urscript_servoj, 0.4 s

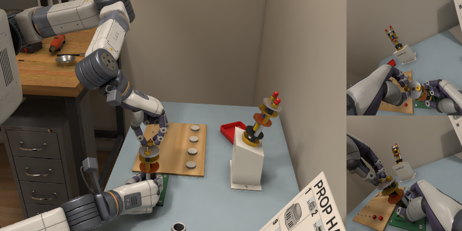R joints 21 50 -41 106 95 -16 27, 539 -107 864, 5 93 -36, 99 -1 12, 8, tips 22 30 124, 17 63 125, 6 43 72, -10 40 64, -21 39 58. L joints 105 0 -101 90 69 -93 113, 539 -83 967, 3 -1 -100, -92 -40 -3, 16, tips 15 -32 125, 24 -62 126, 7 -62 125, -10 -40 66, -22 -39 59. Torso joints 630. Base. Camera 677 -841 1475, -9 86 -50, 99 11 1
servoj([0.3726, 0.8737, -0.7090, 1.8535, 1.6533, -0.2784, 0.4664]) # right
rq_move(234) # right
set_thumb([0.022, 0.030, 0.124]) # right
set_index([0.017, 0.063, 0.125]) # right
set_middle([0.006, 0.043, 0.072]) # right
set_ring([-0.010, 0.040, 0.064]) # right
set_little([-0.021, 0.039, 0.058]) # right
servoj([1.8258, -0.0032, -1.7641, 1.5697, 1.2052, -1.6288, 1.9808]) # left
rq_move(213) # left
set_thumb([0.015, -0.032, 0.125]) # left
set_index([0.024, -0.062, 0.126]) # left
set_middle([0.007, -0.062, 0.125]) # left
set_ring([-0.010, -0.040, 0.066]) # left
set_little([-0.022, -0.039, 0.059]) # left
set_torso([0.630])
set_base([0.000, 0.000, 0.0000])

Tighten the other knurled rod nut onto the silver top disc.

servoj([0.3729, 0.8665, -0.7222, 1.8340, 1.6461, -0.2893, 0.4630]) # right
rq_move(233) # right
set_thumb([0.015, 0.030, 0.124]) # right
set_index([0.015, 0.063, 0.125]) # right
servoj([1.7229, -0.0948, -1.6755, 1.4036, 1.1945, -1.8648, 2.1544]) # left
rq_move(255) # left
set_thumb([0.015, -0.035, 0.124]) # left
set_index([0.024, -0.052, 0.126]) # left
set_middle([0.007, -0.061, 0.126]) # left
set_ring([-0.010, -0.040, 0.065]) # left
set_little([-0.021, -0.039, 0.059]) # left
